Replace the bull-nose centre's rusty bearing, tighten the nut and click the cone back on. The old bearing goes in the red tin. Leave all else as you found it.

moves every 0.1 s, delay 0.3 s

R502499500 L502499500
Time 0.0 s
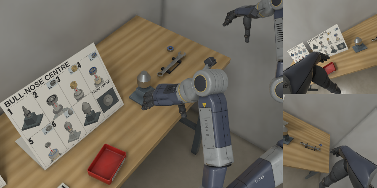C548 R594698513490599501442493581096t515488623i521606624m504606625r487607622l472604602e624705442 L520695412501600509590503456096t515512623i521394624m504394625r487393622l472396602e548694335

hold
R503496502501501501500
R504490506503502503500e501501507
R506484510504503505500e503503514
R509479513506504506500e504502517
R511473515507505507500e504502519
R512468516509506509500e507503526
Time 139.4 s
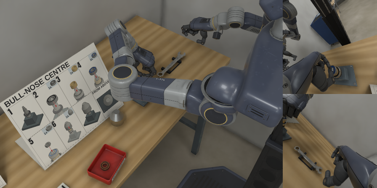C548 R557731541479596518414473544028t516517607i516577607m506543574r490540566l479539560e663717529 L503740491501600501402501521005t518467607i518440609m507455563r490458556l478459551e488682426

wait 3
L501500498500490501500t500482490i504519487
L500501497500479501500t500494497i501507496
L500501497500469500500t501501500i500499500e491503471
L499500498500461500500t502502500i500498500
L499500499500457500500t503504501i500497500
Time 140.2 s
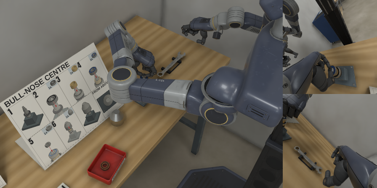C548 R557731541479596518414473543028t516517607i516577607m506543574r490540566l479539560e663717529 L503740491499600500400499506005t516468607i518440609m507455563r490457556l478459551e486683421

L500499499501457499500t501504500i499496500e495501458
L500499498501457500500t500508500i499492499m500501505r500502504l500501503
L500499498500457500500t499504500m500502507r500501503e498486465
L500499499501457500500t499502499i499497499m500501508r500502507l501502506
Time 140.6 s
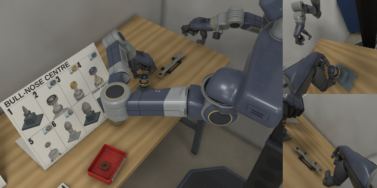C548 R556731541479596518414473543028t516517607i516577607m506543574r490540566l479539560e663717529 L503740491500600499415500447011t518471608i518436609m507455563r490457556l478459551e483684404

L500498499501458500500t499499499m499500506r500501504l501501503e501462483
L500498499500464500500i500501500m499500504
L501499498500469500500m500500503r500500502l500500502
L502500498501471500500r500500502e504470508
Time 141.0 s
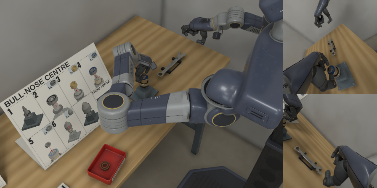C548 R556731541479596518414473543028t516517607i516577607m506543574r490540566l479539560e663718530 L503740491500600499458499409017t517476607i517430608m507456570r490459561l478461555e483678393

L502500498501472499500m500500501r500500502e501492505
L501500499500471499500r500500502l500500502e496519501
L500499499500469500500r500500502e496527507
L499499499500464501500l501500501
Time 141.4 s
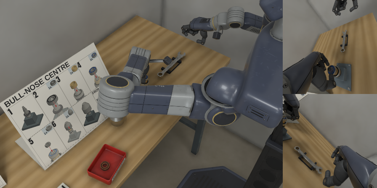C548 R557731541479596518414473543028t516517607i516577607m506543574r490540566l479539560e663717529 L503740490500600499504499400016t517475607i517431608m506456574r490460564l478461558e484661393

L500499499500459501500
L501499500500457501500e500509538
L501499499500457500500
L501500499500456500500e506508545
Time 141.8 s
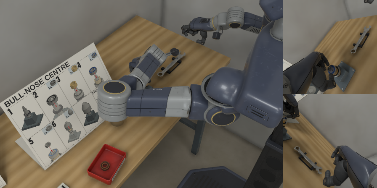C548 R556731541479596518414473544028t516517607i516577607m506543574r490540566l479539560e663717529 L503740490501600500559499419016t517475607i517431608m506457574r490460566l479461559e482670400

L501500498499456500500e510501547
L501500498499457500500
L502500498498457500500e514501540
L502501498498456500500e517488540
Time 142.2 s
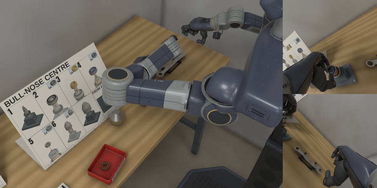C548 R556731541479596518414473543028t516517607i516577607m506543574r490540566l479539560e663717529 L503739490501600501594500465016t517475607i517431608m506457574r490460566l479461559e484673413

L502501498499456500500e519477536
L502500499499457500500e520474531
L501499499499459500500e521477528
L501499499500466500500e517482520
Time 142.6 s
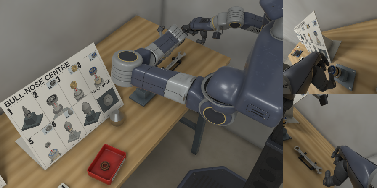C548 R556731541479596518414473544028t516517607i516577607m506543574r490540566l479539560e663717529 L503740490500600500593499538016t517475607i517431608m506457574r490460566l479461559e492669435

L501499499500474500500e511491512
L500499499500486500500
hold
hold
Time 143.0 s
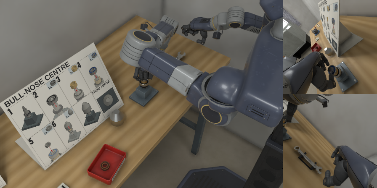C548 R557731541479596518414473544028t516517607i516577607m506543574r490540566l479539560e663717529 L504740490500600500564500576016t517475607i517431608m506457574r490460566l479461559e498662443

hold
Lt501496500i501505500
Lt501495500
Li501506500
Li500506500
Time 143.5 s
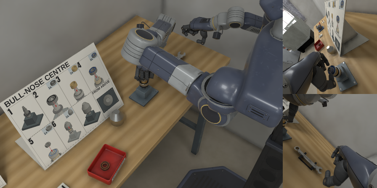C548 R557731541479596518414473543028t516517607i516577607m506543574r490540566l479539560e663717529 L504740490500600500558500581015t517474607i517432608m506457574r490460566l479461559e499661444

Lt500499500i500505500
Lt500498500i501506500
Lt500497500i500500499
Lt500498500i500502499
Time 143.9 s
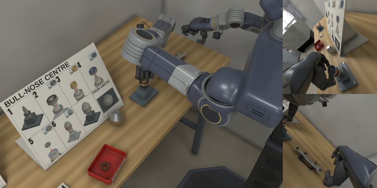C548 R557731541479596518414473543028t516517607i516577607m506543574r490540566l479539560e663717529 L504740490500600500559500581007t518470607i518439609m506457574r490460566l479461559e499661444

Lt501492496i502510495m500500499r500500499l500500499
Lt502484491i504518489m500500497r500500497l500500497
L500500499500501500500t503478486i505523483
L500500499500508500500m500500497r500500497
L500499499500518500500t503477486i506524483m500500497r500500497l501499498
L500500499501527500500m500500497l501499498
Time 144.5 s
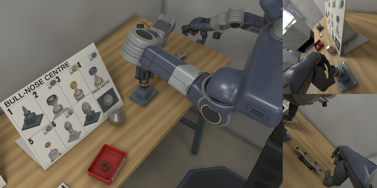C548 R556731541479596518414473543028t516517607i516577607m506543574r490540566l479539560e663717529 L504740490500600500559500581004t518468606i518440608m506457572r490460564l479461557e499661444

L499500499501534500500m500500497r500500497l501499498e495486488
L499500499500537500500m500500497l500500498
L499500499500537500500m500500497r500499497l500500498
L499500500500537500500e492487479
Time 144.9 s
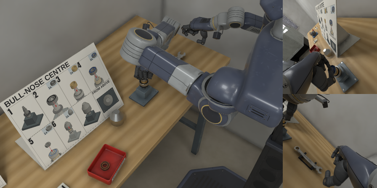C548 R557731541479596518414473543028t516517607i516577607m506543574r490540566l479539560e663717529 L504740490500600500581500559004t520467607i518440609m506456568r490460561l479460555e497657440

L499500500500537500500m500500497r500499498l500499498
L500500500500537500500e492487475
L500500500500537500500e488496469
L500500500500537500500t500477485m500498499r499499499l500499499
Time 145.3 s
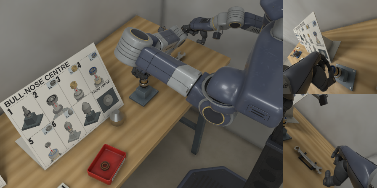C548 R556731541479596518414473543028t516517607i516577607m506543574r490540566l479539560e663717529 L503740489500600500600500506004t520467607i518440609m506456565r490459558l479460553e494652431

L501500501500537500500
L501500501500538500500
L502500500500538499500e491505463
L502500500500537500500
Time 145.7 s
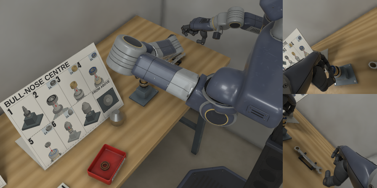C548 R556731541479596518414473543028t516517607i516577607m506543574r490540566l479539560e663717529 L503740489500600500590500457004t520467607i518440609m506456563r490458557l478459551e490650420

L502501500500535500500e495506471
L503501500500532499500e496508477
L503501499500529499500e496512481
L503501499500527500500
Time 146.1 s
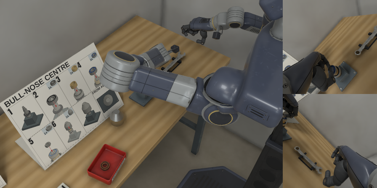C548 R556731541479596518414473543028t516517607i516577607m506543574r490540566l479539560e663717529 L502740490500600499547500412005t519467607i518440609m506454563r490458556l478458551e486651402

L503501499500526500500e496516489
L503500499500526499500e492538484
L503500499500527499500e492557485
L503501499500532499500
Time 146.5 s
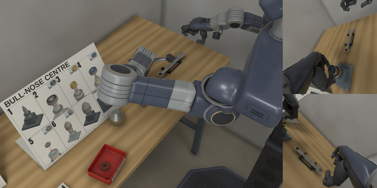C548 R556731541479596518414473544028t516517607i516577607m506543574r490540566l479539560e663717529 L502740490499600499510499401005t519467607i518440609m506454563r490458556l478458551e485654397

L503501499500536499500
L503501499499538500500
L503501498499538500500
L503501498500538500500e501512531
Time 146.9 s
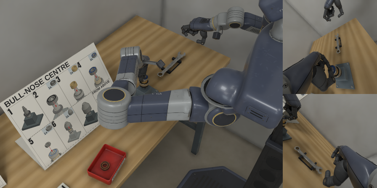C548 R556731541479596518414473543028t516517607i516577607m506543574r490540566l479539560e663718529 L502740491500600500462500408004t519467607i518440609m506454563r490458556l478458551e483677392

L503501498500538500500
L503501497500538500500i506525481r500499499
L503501497499538500500e506501538
L503501497499538500500
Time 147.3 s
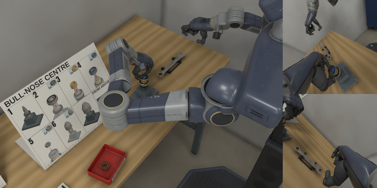C548 R556731541479596518414473543028t516517607i516577607m506543574r490540566l479539560e663717529 L503740491499600500422500437004t519467607i518440609m506454563r490458556l478458551e483683401

L503501497499536500500e509491538
L502501497500530500500
L501500497500521500500
L501500497499511501500
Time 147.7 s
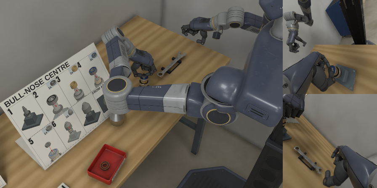C548 R556731541479596518414473544028t516517607i516577607m506543574r490540566l479539560e663717529 L503740491500600500401500489005t519467607i518440609m506454563r490457556l478458551e485684417

hold
hold
L500500497500490500500t500484491i504517489e497500490
L500500497500478500500t500496498i501505498
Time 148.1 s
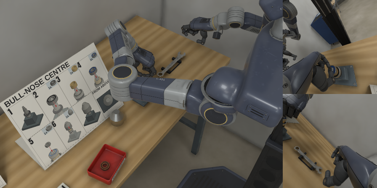C548 R556731541479596518414473543028t516517607i516577607m506543574r490540566l479539560e663717529 L504740491500600500402500522005t519468607i518441609m506454563r490457556l478458551e488682426

L500500497500468500500t501501500i500499500e491502468
L499500498500461500500t502503500i500498500
L499500498500457500500t502504501i499497500e492501457
L500499499500456500500t501505501i499494499m500500501r500500501l500500501
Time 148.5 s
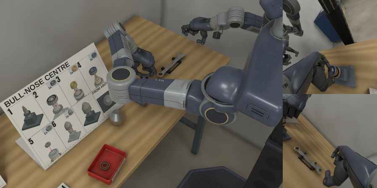C548 R557731541479596518414473543028t516517607i516577607m506543574r490540566l479539560e663717528 L504740491500600500400500500005t517468607i518441609m506454563r490457556l478458551e485682418

L499499499500456501500t499507500i499491498m500501505r500502504l500502504e496489462
L499498499501457501500t499503499m500502507r500501504l500501503
L500498498501457500500t499501498i500498499m500502508r500502506l500501504e500476472
L500498498501458500500t499499499i500501500m500500506e502458484
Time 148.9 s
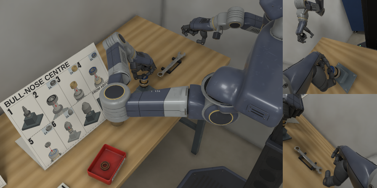C548 R556731541479596518414473544028t516517607i516577607m506543574r490540566l479539560e663717529 L503740491500600499420500440013t519473608i517435609m506455563r490457556l478458551e482680400

L500500498500465500500m500500504r500500504l501502504e504451499
L501500499500472500500r500500502
L501499499501475500500m500500501r500500502l501501503
L501499499501475499500m500500501r500500502e506477511
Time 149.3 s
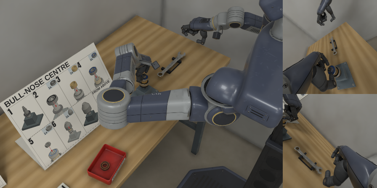C548 R556731541479596518414473543028t516517607i516577607m506543574r490540566l479539560e663717529 L502740490499600499471499404016t517475607i517431607m506456572r490460563l478460556e483664393

L502500498500475499500e499502503
L501500498500474500500r500500501e496515503
L499499499500472500500
L500499499500466500500
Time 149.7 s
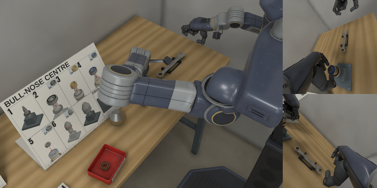C548 R556731541479596518414473544028t516517607i516577607m506543574r490540566l479539560e663717529 L503740490500600500504500400016t517475607i517431608m506456574r490460565l479461559e486653396

L501499499500460501500e498512528
L501499500500457501500
L501499500500457501500e504508543
L501500498500457500500
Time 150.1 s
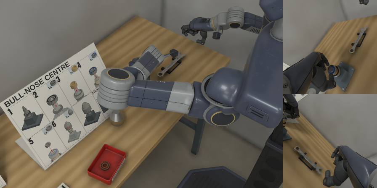C548 R556731541479596518414473543028t516517607i516577607m506543574r490540566l479539560e663717529 L503740490501600499547499412016t517475607i517431608m506457574r490460566l479461559e484659400

L501500498500457500500e510510543
L502501498499457500500
L502501498499457500500e513514538
L502501498499457500500e515507535
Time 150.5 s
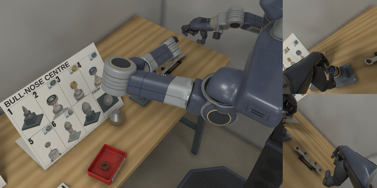C548 R556731541479596518414473544028t516517607i516577607m506543574r490540566l479539560e663717529 L503739490500600501591500458016t517475607i517431608m506457574r490460566l479461559e485664416

L502501498499457500500e518491533
L502501499499457499500e521480531
L502499500500459500500e520479525
L501499499500466500500e515488518
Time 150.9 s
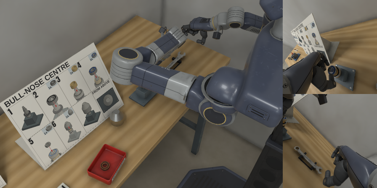C548 R556731541479596518414473544028t516517607i516577607m506543574r490540566l479539560e663717529 L503740490500600500595500531016t517475607i517431608m506457574r490460566l479461559e492667436

L500499499500475500500
L500500498500487500500
hold
hold
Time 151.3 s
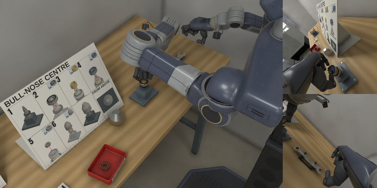C548 R557731541479596518414473543028t516517607i516577607m506543574r490540566l479539560e663717529 L504740490500600500564500577016t517475607i517431608m506457574r490460566l479461559e499661444

L500499499
Lt501495500i501505500
hold
Li500505500
Lt500498500i500505500
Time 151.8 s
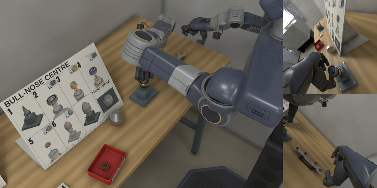C548 R557731541479596518414473543028t516517607i516577607m506543574r490540566l479539560e663717529 L504740490500600500558500581016t517475607i517431608m506457574r490460566l479461559e499662444

Li501505500
Lt500498500i501505500
Lt500497500i500501500
Lt500498500
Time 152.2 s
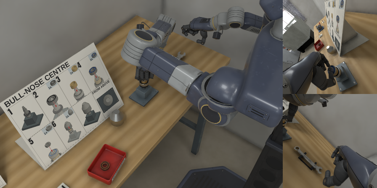C548 R556731541479596518414473544028t516517607i516577607m506543574r490540566l479539560e663717529 L504740490500600500558500581007t518470607i518438608m506457574r490460566l479461559e499662444

Lt501492495i502510495m500500498r500500498l500500499
Lt502483490i504518489m500500497r500500497l501500497
L500500498500502500500t503478486i505523484m500500497
L500499499500510499500m500500497r500500497l501499497
L500499499500519500500t503477486m500500497r500500497e498491494
L500500499501527500500i506523484m500500497l500500498
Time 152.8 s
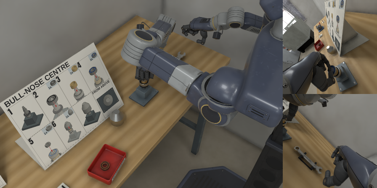C548 R557731541479596518414473543028t516517607i516577607m506543574r490540566l479539560e663717529 L504740490500600500558500581004t518468606i519440608m506456572r490460564l479461558e499662444

L499500499500534500500i506524483m500500497r500500497l500500498e495486488
L499500499500537500500
L499500499500537500500m500500497r500499497l500499498
L499500500500537500500e493486480
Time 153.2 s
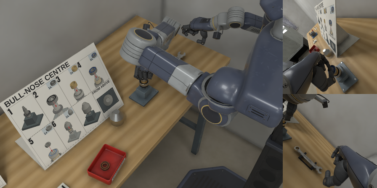C548 R557731541479596518414473543028t516517607i516577607m506543574r490540566l479539560e663717529 L504740490500600500578500563004t520467607i518440608m506456569r490460561l479460555e498659442

L500500500500537500500m500500497r500499498l500499498
L500500500500537500500e492488474
L500500500500538500500e487498468
L501500500500538500500t500477485m500499499r500499499l500499499
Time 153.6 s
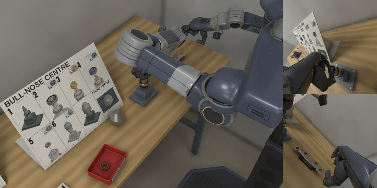C548 R556731541479596518414473543028t516517607i516577607m506543574r490540566l479539560e663717529 L503740489500600500599500511004t520467607i518440609m506456565r490459558l479460553e495653434

L501500500500537499500
L501500500500537500500
L502500500500537500500
L502500500500536500500e494505467
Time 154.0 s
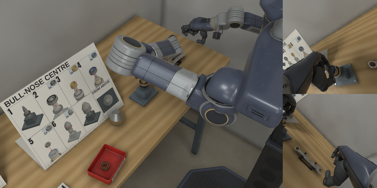C548 R556731541479596518414473543028t516517607i516577607m506543574r490540566l479539560e663717529 L502740490500600500586500449004t519467607i518440609m506456563r490458557l478458551e489650416

L502501500500535499500e494510470
L503501499500532499500e496508477
L503501499501529500500e497510484
L503501499500527500500e496512486
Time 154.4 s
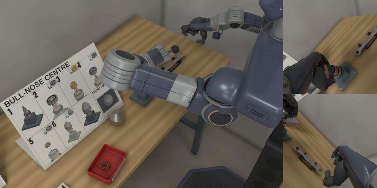C548 R556731541479596518414473544028t516517607i516577607m506543574r490540566l479539560e663717529 L502740490500600499552499415004t519467607i518440609m506455563r490458556l478458551e487650405

L503501499500526499500
L503501499500525499500e493535487
L503500499500526500500e492556485
L503501499500531500500
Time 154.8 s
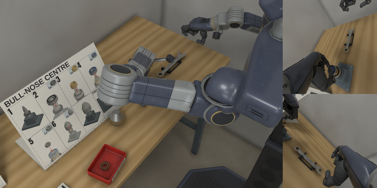C548 R556731541479596518414473543028t516517607i516577607m506543574r490540566l479539560e663717529 L502740490499600500509500400004t519467607i518440609m506455563r490458556l478458551e485654396

L503501499499536499500
L503501499499538499500
L503501498500538500500i506524481r499499499
L503501498500538500500e501513530
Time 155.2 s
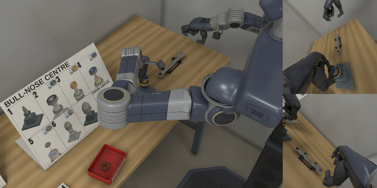C548 R556731541479596518414473543028t516517607i516577607m506543574r490540566l479539560e663717529 L502740491499600500462500408004t519467607i518440609m506455563r490458556l478458551e483677393

L503501498499538500500
L503501498499538500500
L503501497500538500500e505499539
L503501497500538500500
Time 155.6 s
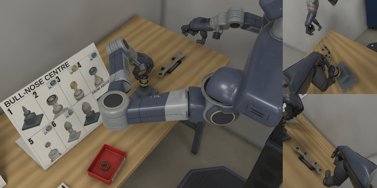C548 R556731541479596518414473544028t516517607i516577607m506543574r490540566l479539560e663717529 L503740491500600500418500443004t519467607i518440609m506455563r490457556l478458551e483684404

L502501497499536500500e509491539
L502501497499530500500
L502501497499521501500
L501501497500511500500
